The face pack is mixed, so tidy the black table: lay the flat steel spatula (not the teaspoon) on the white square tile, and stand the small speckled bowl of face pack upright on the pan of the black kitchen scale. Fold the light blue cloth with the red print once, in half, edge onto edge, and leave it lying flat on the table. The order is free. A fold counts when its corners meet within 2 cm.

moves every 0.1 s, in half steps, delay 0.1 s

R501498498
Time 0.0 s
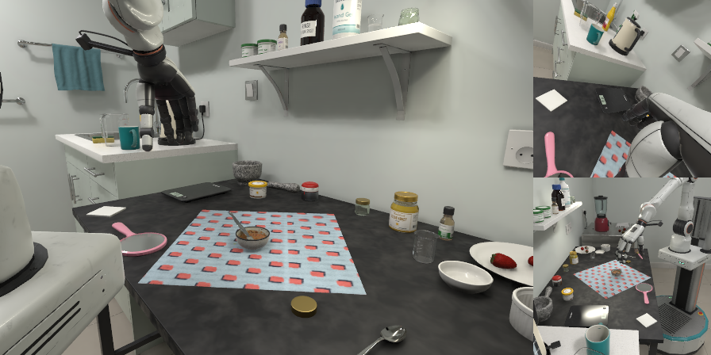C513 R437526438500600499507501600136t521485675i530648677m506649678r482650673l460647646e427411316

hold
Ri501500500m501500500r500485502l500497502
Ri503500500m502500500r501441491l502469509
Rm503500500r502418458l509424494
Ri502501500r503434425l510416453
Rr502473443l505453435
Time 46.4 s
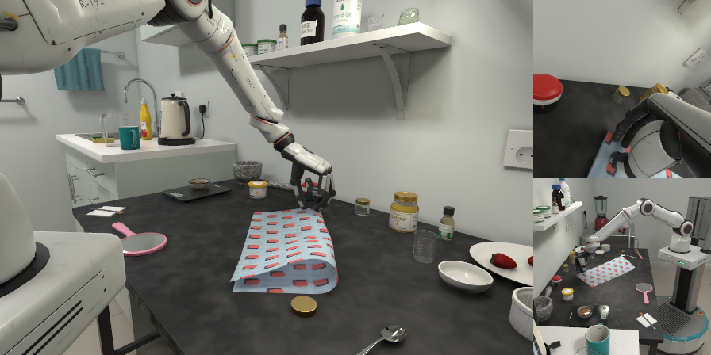C513 R535575466500600501600500491016t522548677i534585678m509585678r486557594l470556584e461458383

R494456416i499500500
R493478398
R491488393
R491494393497500501500
R493496394
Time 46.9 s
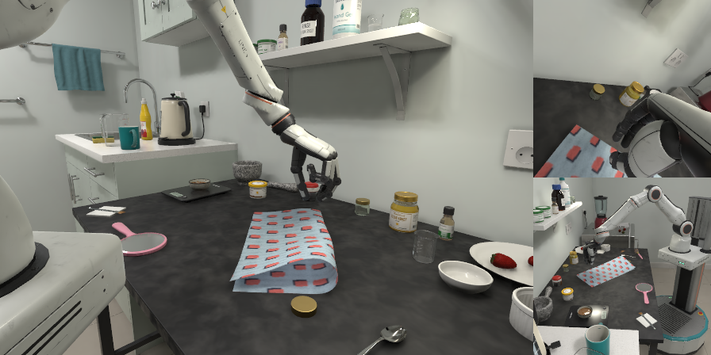C513 R532564442500600501600500492017t522548677i533585678m509585678r486557594l470556584e457436366

R491494393
R491494393
R492494391
R494496392
R493494394
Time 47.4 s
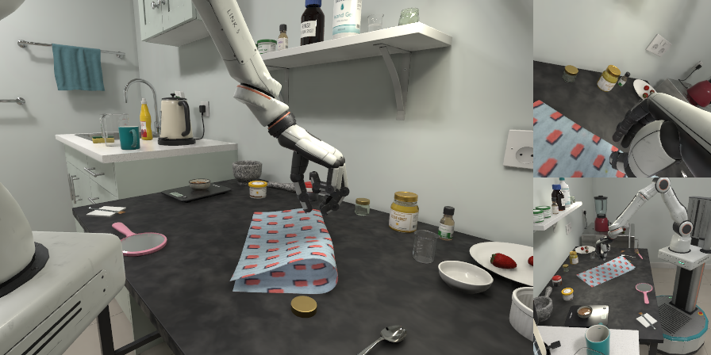C513 R530562417500600501600500492017t522548677i533585678m509585678r486557594l470556584e454426353

R493494394
R491494393
R492498396
R493512403
R498530422
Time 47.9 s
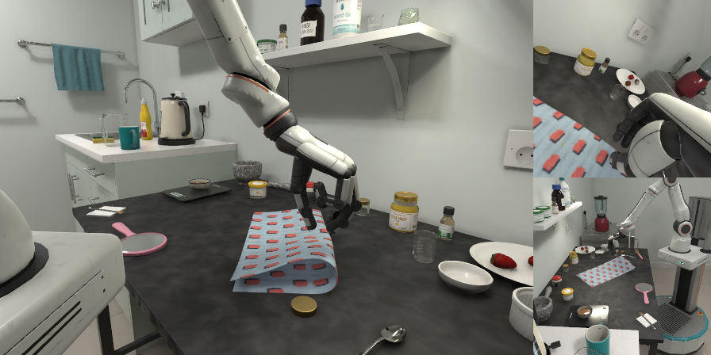C513 R527561385500600501600500492017t522548677i533585678m509585678r486557594l470556584e448417334

R501550454
R505564485
R509566500
R513556501
R513544501
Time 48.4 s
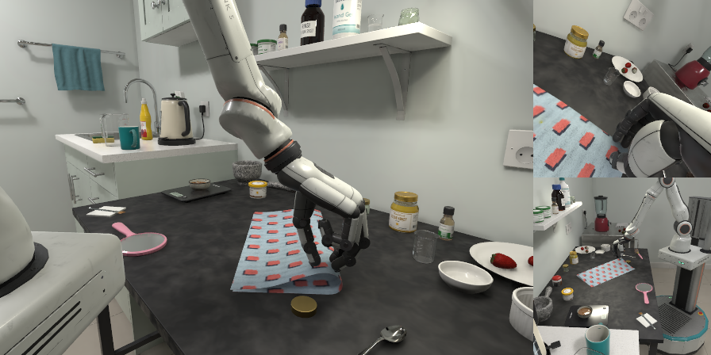C513 R528576377499600500600501492017t522548677i533585678m509586678r486557594l470556584e459422341

R511536500
R506520501
hold
R498504499i501501500
hold
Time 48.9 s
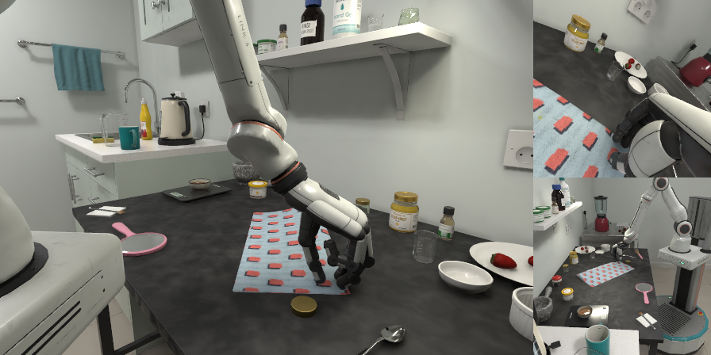C513 R530582377500600500600500491016t521547677i533584678m509585678r486557594l470556584e462425344

R498500499t500498500i501504500m500502500
R498482499t500491500i500510500m500509500
R500458500t500484499i500517499m500516499
R512430508t500483500i500517500m500516500
R525414513t500484500i500515500m500515500
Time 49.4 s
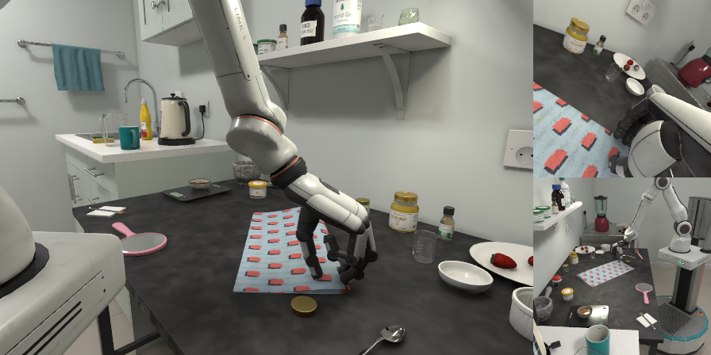C513 R531576377500600500600500491042t522536676i534598677m509598678r486557594l470556584e457421340

R548412526t500485500i500514500m500515500
R563424535t500484500i500515500m500516500
R574428544t500488500i500512500m500512500
R577430543
R573432542
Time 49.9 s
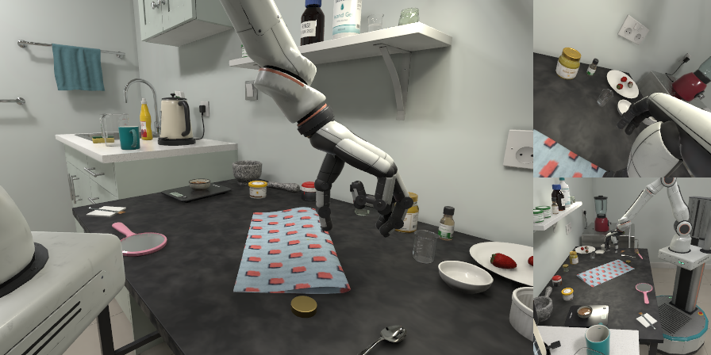C513 R546555385500600500600500491088t521512677i534621678m509621678r486557594l470556584e455419336

R565440536
R550452529
R533468519
R516482507
hold
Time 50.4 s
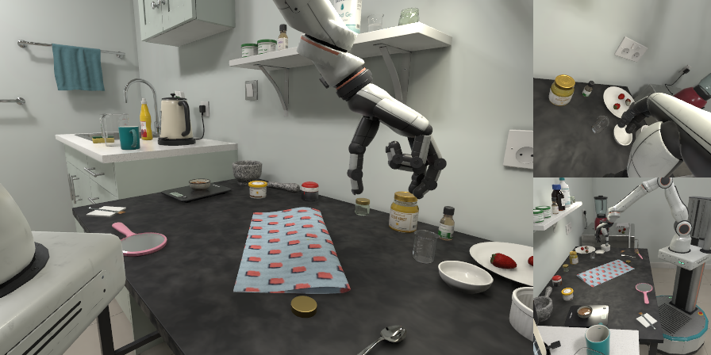C513 R561543393499600500600501491090t521511677i534622678m509622678r486557594l470556584e459421338

hold
hold
hold
hold
hold
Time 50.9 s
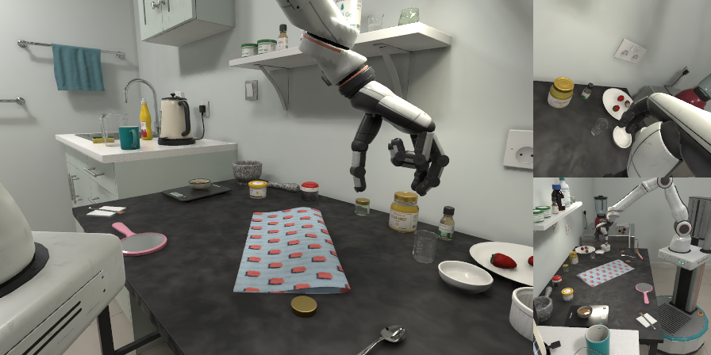C513 R561543393500600500600500491090t521511677i534622678m509622678r486557594l470556584e459421338

hold
hold
hold
hold
hold
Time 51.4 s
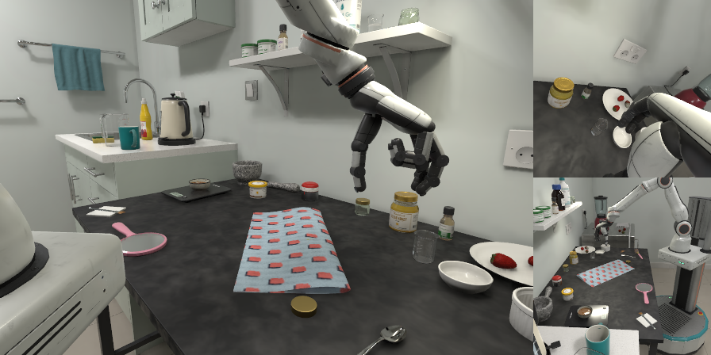C513 R561543393500600500600500491090t521511677i534622678m509622678r486557594l470556584e459421338

hold
hold
hold
hold
hold
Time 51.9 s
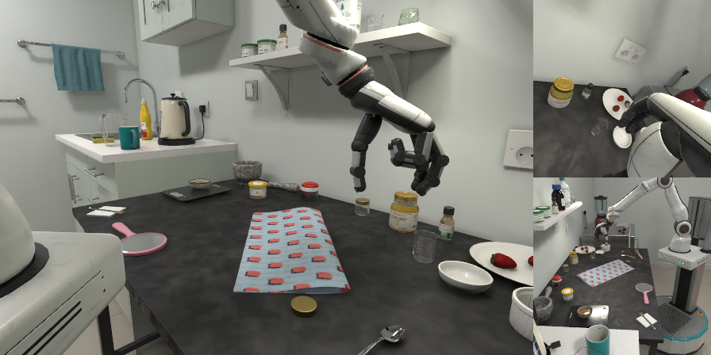C513 R561543393500600500600500491090t521511677i534622678m509622678r486557594l470556584e459421338

done
